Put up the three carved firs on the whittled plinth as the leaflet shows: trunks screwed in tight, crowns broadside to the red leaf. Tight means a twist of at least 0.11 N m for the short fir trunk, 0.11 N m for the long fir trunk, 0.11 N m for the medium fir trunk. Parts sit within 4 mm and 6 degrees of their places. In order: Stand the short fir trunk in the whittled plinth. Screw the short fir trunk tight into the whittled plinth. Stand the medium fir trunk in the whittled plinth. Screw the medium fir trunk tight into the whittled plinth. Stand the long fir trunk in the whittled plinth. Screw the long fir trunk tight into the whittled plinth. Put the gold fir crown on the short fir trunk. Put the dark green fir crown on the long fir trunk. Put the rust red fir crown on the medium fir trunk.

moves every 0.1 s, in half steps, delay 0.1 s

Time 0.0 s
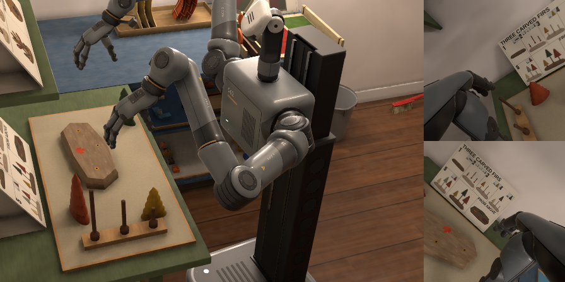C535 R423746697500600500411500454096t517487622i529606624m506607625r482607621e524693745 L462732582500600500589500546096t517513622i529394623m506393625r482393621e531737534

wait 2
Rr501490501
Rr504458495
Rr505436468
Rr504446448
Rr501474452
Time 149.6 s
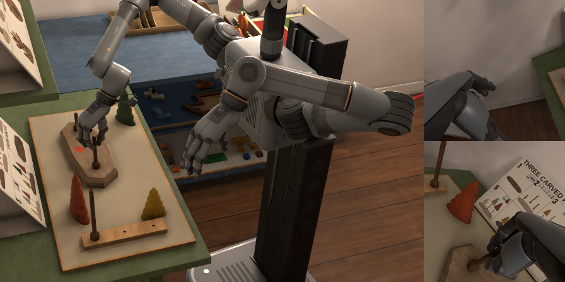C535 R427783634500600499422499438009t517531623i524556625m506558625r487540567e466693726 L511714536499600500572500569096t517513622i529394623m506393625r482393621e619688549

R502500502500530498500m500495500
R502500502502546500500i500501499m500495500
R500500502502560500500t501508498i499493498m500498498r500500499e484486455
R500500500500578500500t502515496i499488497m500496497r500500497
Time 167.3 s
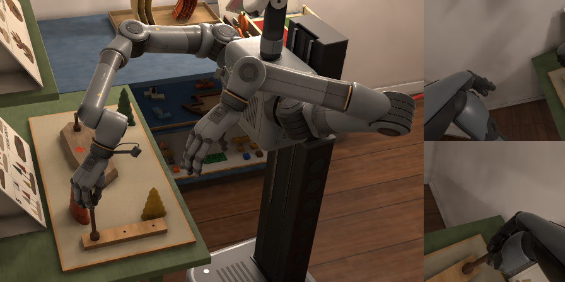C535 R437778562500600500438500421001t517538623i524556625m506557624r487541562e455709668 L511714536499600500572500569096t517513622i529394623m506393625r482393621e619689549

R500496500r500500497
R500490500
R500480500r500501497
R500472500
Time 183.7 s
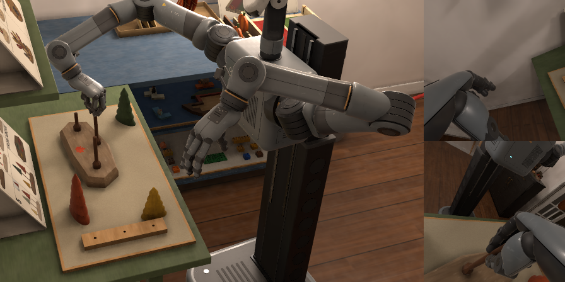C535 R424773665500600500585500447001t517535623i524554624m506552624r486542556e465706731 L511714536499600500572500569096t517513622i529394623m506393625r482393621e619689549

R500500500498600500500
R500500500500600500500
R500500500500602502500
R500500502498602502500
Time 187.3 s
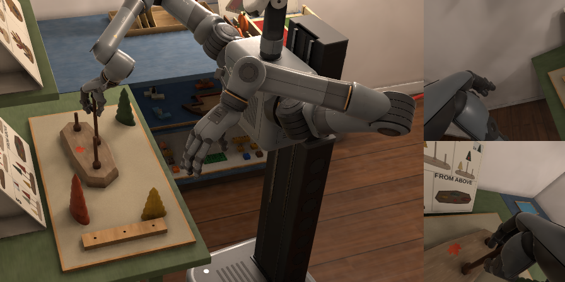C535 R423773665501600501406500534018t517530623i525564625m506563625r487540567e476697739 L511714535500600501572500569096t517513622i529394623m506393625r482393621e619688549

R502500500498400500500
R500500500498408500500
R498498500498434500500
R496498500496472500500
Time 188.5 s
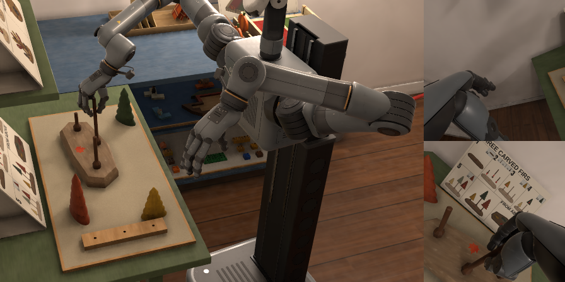C535 R424773665500600500409499459010t517532623i525558625m506558625r487540567e488701750 L511714536499600500572500569096t517513622i529394623m506393625r482393621e619688549

R502500500500510500500t500498500i499495500m500495500
R502500500500518500500t500501500i500497500
R502500500500530500500t500509498i500496498m500498498r500500499
R502500500500546498500t501517496i499493497m500495497r500500497
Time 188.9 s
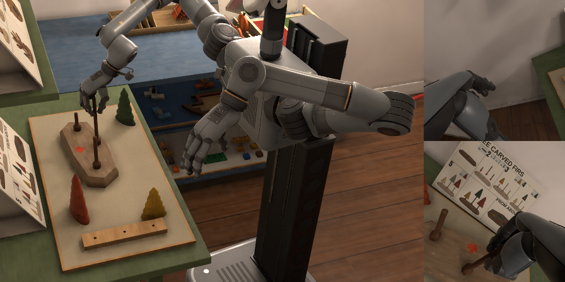C535 R424773665500600499404499473005t517533624i524556625m506554625r487540566e486700749 L511714536500600500572500569096t517513622i529394623m506393625r482393621e619688549

R502500500500560498500t502522492i499490495m500492495
R500500500500578500500t503519493i499489496r500500497e446476448
R498500500502594500500t504519493i499488495m500491495r500500497
R498500500502600500500m500492496r500500497
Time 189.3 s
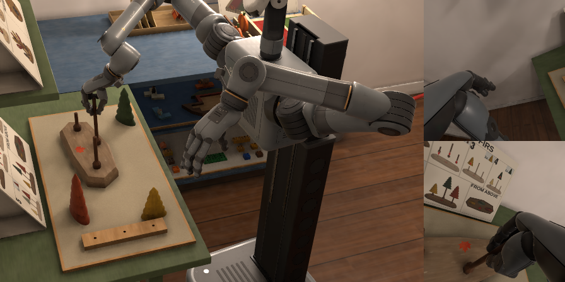C535 R424773665500600499404500530001t516536623i524556625m506552623r487540563e475696739 L511714536499600500572500569096t517513622i529394623m506393625r482393621e619689549

R498500502500602498500r500500497
R500500502500602498500r500500497
R500500502502602498500
R500502502502602498500e460508433
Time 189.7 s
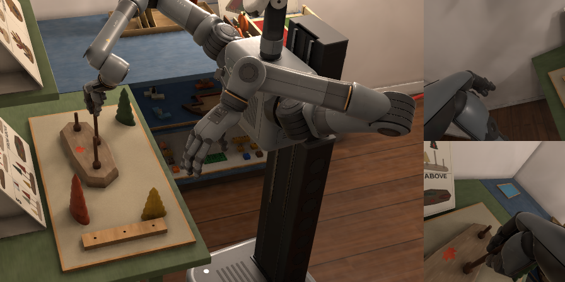C535 R424773665500600499453501588001t516536623i524555625m506551623r487540559e463696722 L511714535499600500572500569096t517513622i529394623m506393625r482393621e619689549

R500502502500602498500i499488495m500495497r500501498
R500502502500602498500
R500502504500602498500
R500502504500602498500m500495498r500501499
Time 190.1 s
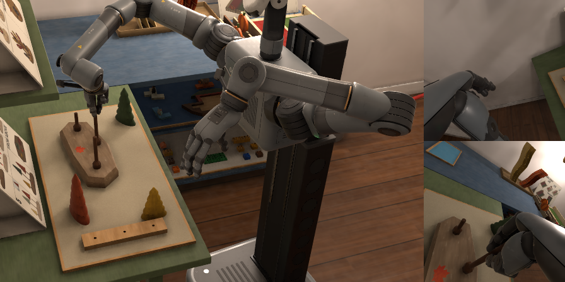C535 R424773665500600500528500596000t516536623i524555624m506551623r487541557e457700713 L511714535499600500572500569096t517513622i529394623m506393625r482393621e619688549

R502502502498602500500e492522496
R502502502498602500500
R502502504498602498500
R502502502498602498500
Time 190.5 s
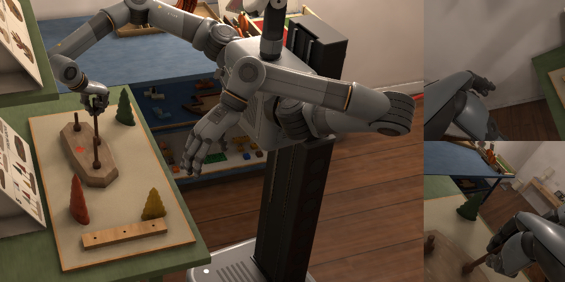C535 R424773665500600500587500549000t516536623i524555624m506551623r487542557e456705714 L511714536499600500572500569096t517513622i529394623m506393625r482393621e619688549

R502502502498600500500
R502502502498602500500e522504553
R502502502498604500500
R502502502498602500500
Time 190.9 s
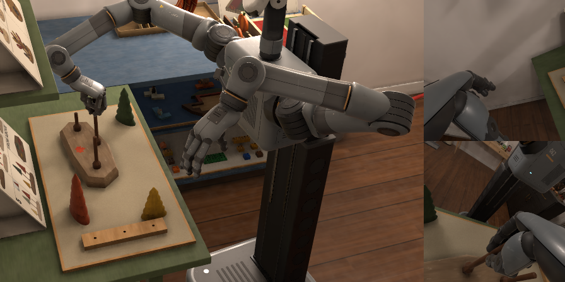C535 R424773665500600500597500474000t516536623i524555624m506551623r487542557e460707724 L511714536499600501572500569096t517513622i529394623m506393625r482393621e619688549

R502502500498602500500
R502502500498602500500
R502502500498602502500
R502500500498602502500
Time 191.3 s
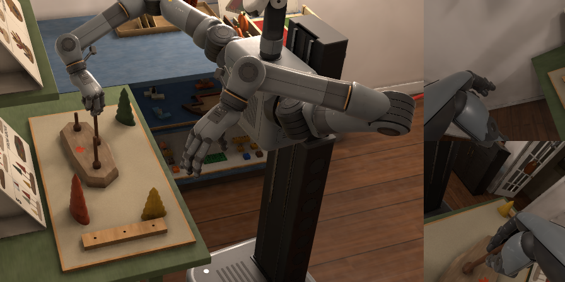C535 R424773665500600501551500414000t516536623i524555624m506551623r487542557e472705739 L511714536500600501572500569096t517513622i529394623m506393625r482393621e619688549

R502500500498602502500t505520492m500497498r500501500
R500500500498602502500
R500500500498596502500
R500500498496558502500
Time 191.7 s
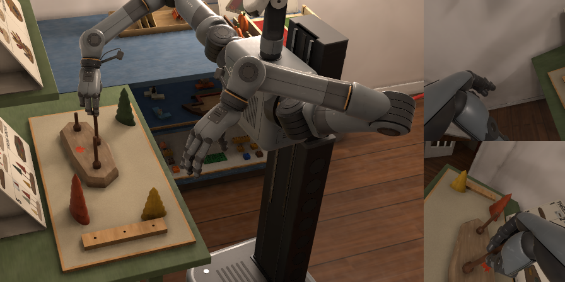C535 R424773665500600501478501402000t517537623i524556625m506551623r486543557e485703749 L511714536499600500572500569096t517513622i529394623m506393625r482393621e619689549

R500500498496520502500
hold
hold
R500500496502486500500t503514495i499490496m500497499
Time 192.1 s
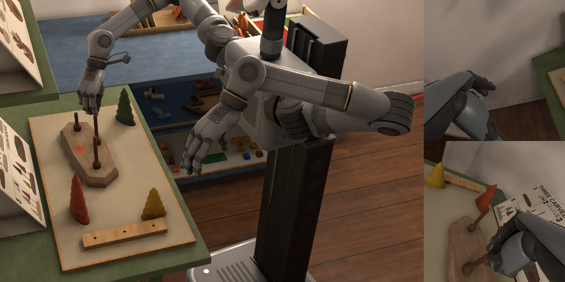C535 R424773665500600499470499405000t517537623i524556625m506551623r486543557e487703750 L511714536500600500572500569096t517513622i529394623m506393625r482393621e619688549

R498500492502468500500t501505499i500497499m500499500
R500500494502436500500t500499500i500501500m500501500
R502502496502406500500i500502500m500503500e441506458
R502502496500392500500t499499499i500502500m500504500
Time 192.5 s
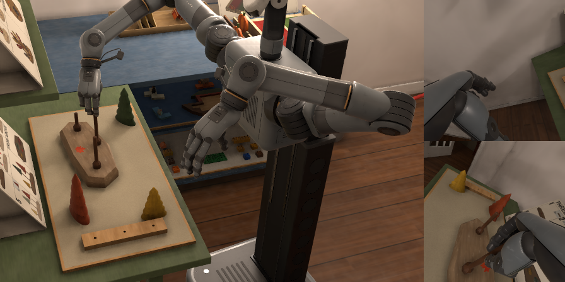C535 R424773665500600501514501401003t517534623i524558625m506550622r486543557e479704745 L511714536499600500572500569096t517513622i529394623m506393625r482393621e619688549

R504500496500390500500t499499500i500502500m500505501
R504500498500392500500t500496500i501506500m500509501r500499502e432512430
R502500500500390500500t500495500m500510501r500499505
R500500500500390500500t500495500m500508501r500499505
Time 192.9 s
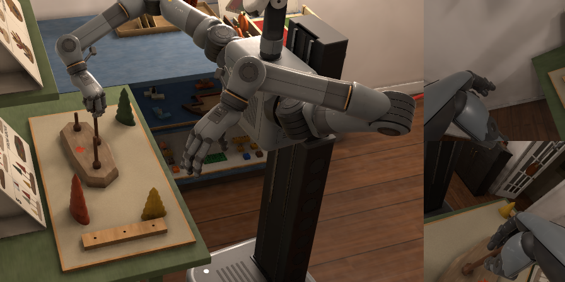C535 R425773665500600500582500443015t517530623i525562625m506560623r487542559e465706731 L511714536499600500572500569096t517513622i529394623m506393625r482393621e619689549

R500500500502390500500t500498500r500499505e457502426
R500500500502390500500t500501500r500499505
R500498502502392500500r500499505
R498498502502392500500t500502500
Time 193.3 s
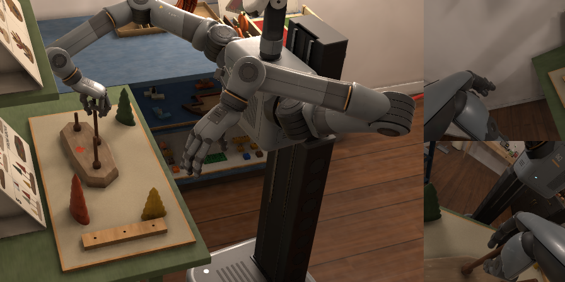C535 R425773665500600500598500521019t517529623i525564625m506564624r487540565e457707717 L511714535499600500572500569096t517513622i529394623m506393625r482393621e619689549

R498498502500390500500e491478462
R498498500500388500500
R500498500502390500500
R500498500502390500500
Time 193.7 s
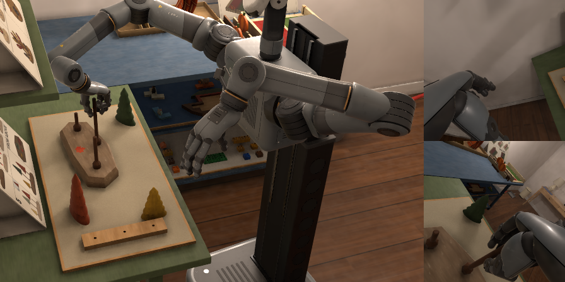C535 R425773665500600500550500586018t517530623i525564625m506564624r487540567e457702712 L511714535500600500572500569096t517513622i529394623m506393625r482393621e619689549

R498498502500392500500
R498500502500392500500e521470529
R498498500500390502500
R498498498500392502500
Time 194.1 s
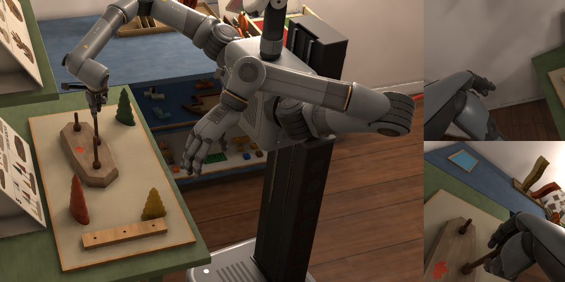C535 R424773665500600500470500595018t517530623i525564625m506564624r487540567e461696718 L511714536500600501572500569096t517513622i529394623m506393625r482393621e619689549

R500498498500392500500
R500498498500394500500
R500498498500394500500
R500500498500392500500
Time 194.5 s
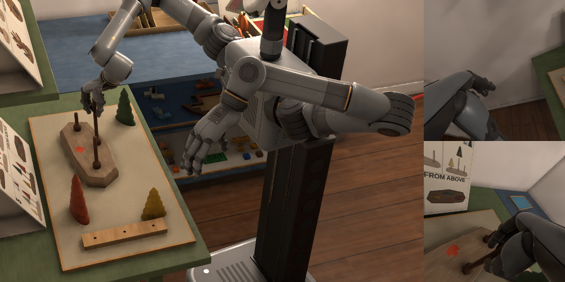C535 R424773665500600501410500543018t517530623i525564625m506564624r487540567e472696735 L511714536500600501572500569096t517513622i529394623m506393625r482393621e619689549

R500500500500394500500
R500498500498400500500
R502500500498408500500
R500500500498434500500
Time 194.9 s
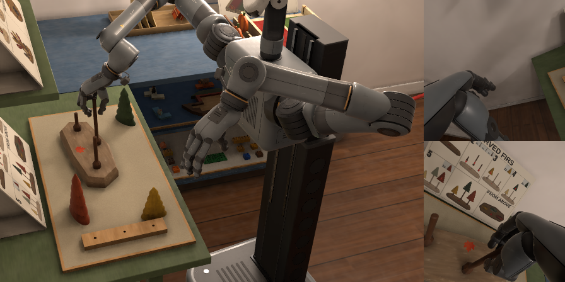C535 R424773665500600502405501468018t517530623i525564625m506564624r487540567e485700749 L511714536499600501572500569096t517513622i529394623m506393625r482393621e619689549

R496498500496474500500
hold
R500500500498500500500
hold
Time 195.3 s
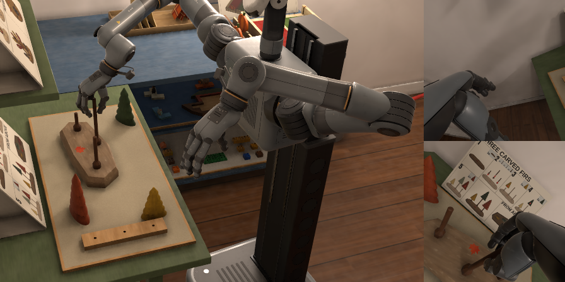C535 R424773664499600501410500457018t517530623i525564625m506564624r487540567e488701750 L511714535499600500572500569096t517513622i529394623m506393625r482393621e619689549

Ri500499500
Rt500504500i500495500m500496500
R500500502500502498500
Rt500504500i499495500m500496500
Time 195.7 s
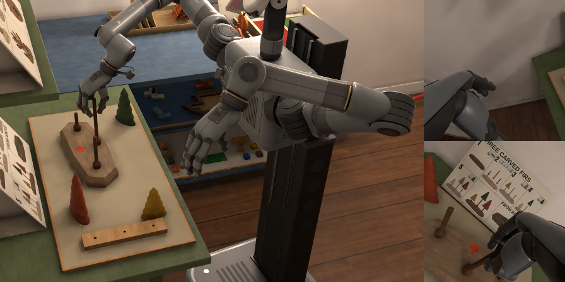C535 R424773665500600500410500457012t517532623i525560625m506561624r487540567e488701750 L511714536499600500572500569096t517513622i529394623m506393625r482393621e619689549

R500500502500504500500t500502500i499494500m500496500
R500500502500506500500t500499500m500496500
R502500502500508500500i499494500m500496501
R502502500500516500500i500499499m500496500
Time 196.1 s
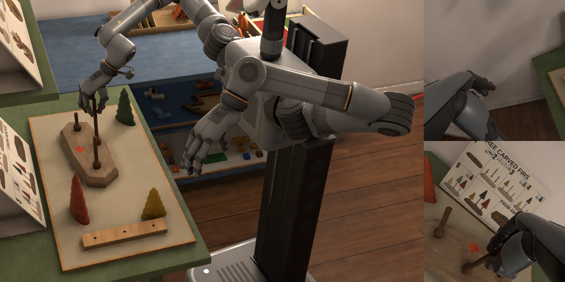C535 R424773665500600500408500461008t517532624i524556626m506557624r487540567e488701750 L511714536499600500572500569096t517513622i529394623m506393625r482393621e619689549

R502502502500524500500i500499499m500495500
R502500502500538500500t500505499i500495498m500498499
R500500502500554500500t501513496i499490497m500496497r500500498
R500500500500572500500t502520493i499486495m500493495r500500497e451480456
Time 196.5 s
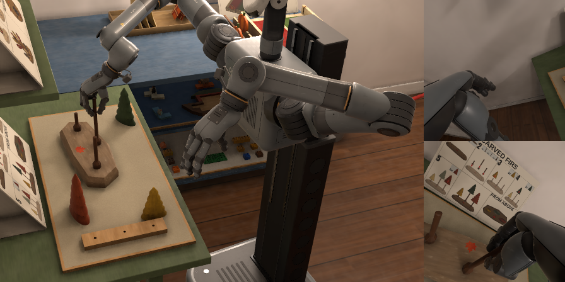C535 R424773665500600500401500489004t517534623i524555625m506554624r487540566e483700747 L511714536499600500572500569096t517513622i529394623m506393625r482393621e619689549

R500500500500588498500t502519493i499486495m500492495
R500500502502598498500m500493497r500500497
R500500502502602500500r500500497
R500500502502604500500t504518493e439490416
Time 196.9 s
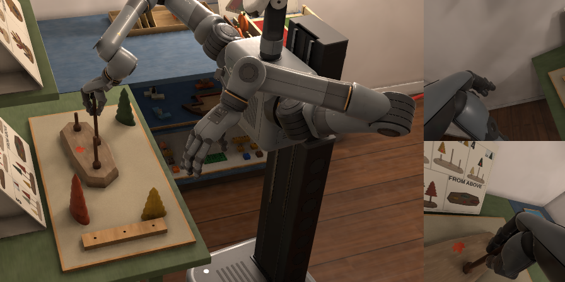C535 R424773665500600499418501557001t516535623i524554625m506552623r487540563e469696732 L511714535499600500572500569096t517513622i529394623m506393625r482393621e619689549

R502502502502602498500r500500497
R502502504502600498500
R502502504500600500500
R500502502500602500500m500495497r500501497e474518453
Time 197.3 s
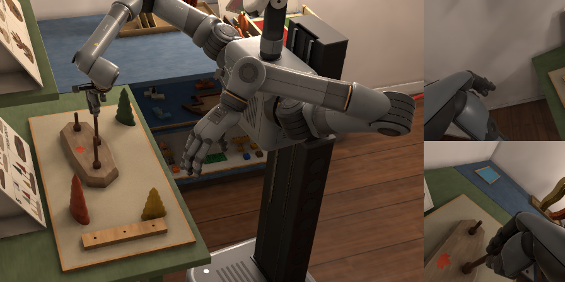C535 R424773665500600500482500598001t516535623i524554625m506552623r487540560e460698717 L511715535499600500572500569096t517513622i529394623m506393625r482393621e619688549

R500502502500600498500
R502502502500600498500
R502502504500602500500
R502502502500602500500r500501499
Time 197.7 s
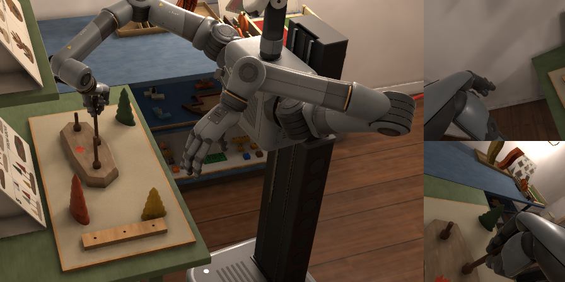C535 R424773665500600500556500583001t516535623i524554625m506552623r487541557e456703712 L511714535499600500572500569096t517513622i529394623m506393625r482393621e619688549

R502502502500602500500e500518512
R502502502498602500500
R500502502498600500500
R500502502498600500500
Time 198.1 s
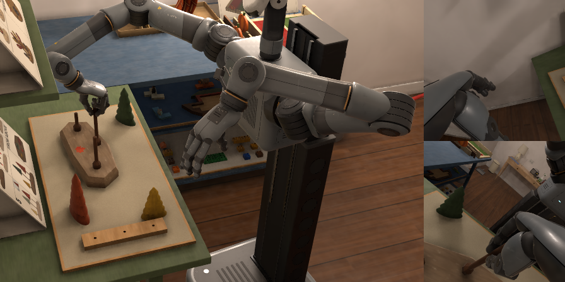C535 R424773665501600500598499521001t516535623i524553625m506552623r486542556e457707716 L511714536499600500572500569096t517513622i529394623m506393625r482393621e619689549

R500502502500602502500
R500502502500602502500t505519494i499487495m500496498
R500502502498602502500e544490570
R500502502498602502500
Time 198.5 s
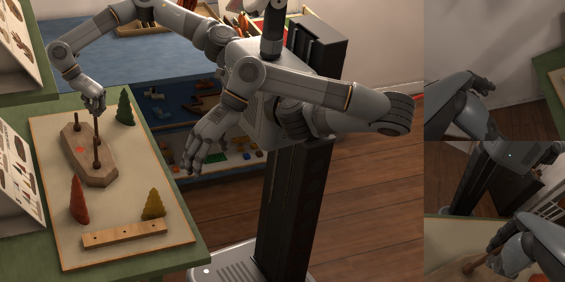C535 R424773665501600501584500446001t516535623i524554625m506552623r486542556e464707730 L511714536499600501572500569096t517513622i529394623m506393625r482393621e619689549

R500502502498602502500
R500502502498602502500
R500502502498602502500
R500502502500602502500
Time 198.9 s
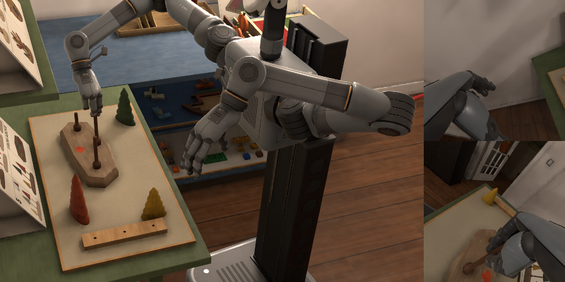C535 R424773665501600500522500403001t516536623i524554625m506553623r486542556e477704744 L511714536500600501572500569096t517513622i529394623m506393625r482393621e619689549

R500502502500600502500
R500500500498574504500
R500500500498534504500
hold
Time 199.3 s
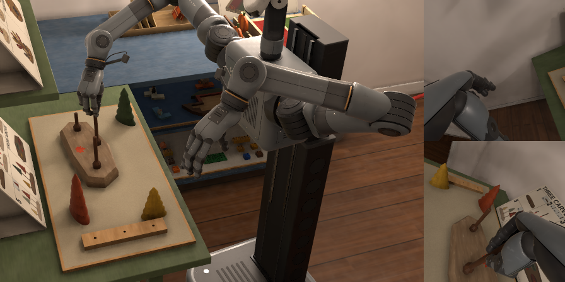C535 R424773665501600500470500405001t516536623i524554625m506553623r486542556e486703750 L512714536499600500572500569096t517513622i529394623m506393625r482393621e619689549

Rt505515495m500496499r500501500
Rt504511496i499489495m500498499
R498500500500492502500t502505498i500495498m500499499
R498500498500478502500t499500500i500501500m500500499r500499500
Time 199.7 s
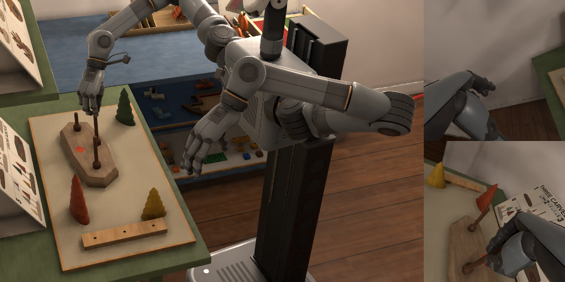C535 R424773665500600500472500404002t517535623i524554625m506553623r486543556e486703750 L511714536499600500572500569096t517513622i529394623m506393625r482393621e619689549

R498500498502450500500t499500500m500501500r500499500
R500500500502418500500t500499500i500502500m500502500
R500502500500398500500t500499500i500502500m500503501e438504452
R500502500500394500500t500497500i500503500m500504500
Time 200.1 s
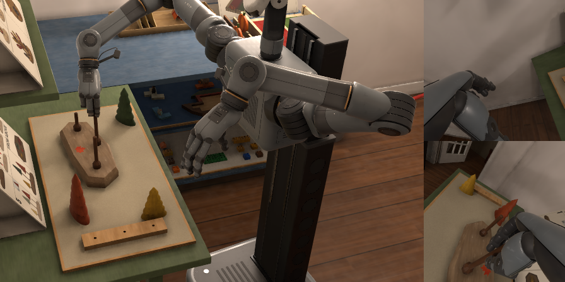C535 R424774665500600500527500404007t516533623i524557626m506555624r486542556e477704743 L511714536499600500572500569096t517513622i529394623m506393625r482393621e619689549

R502500500502392500500t500493500i501511500m500509500r500499504
R504500502502392500500t500494500i501508499m500508500r500499505
R502500500502392500500t500498500i500505499m500506501r500499505
R500502502502392500500t500502500i500500499m500502501r500499506
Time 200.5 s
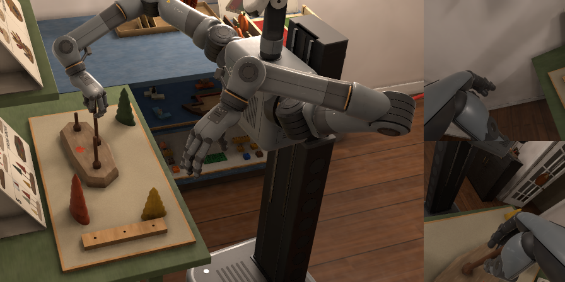C535 R425773665500600499589500455021t516527623i525566625m506563624r487541561e463707729 L511714536499600500572500569096t517513622i529394623m506393625r482393621e619689549

R500500502502394500500r500499505
R500500502502394502500i500499500r500499504e472490439
R500500502502392502500r500500502
R500500502504392502500
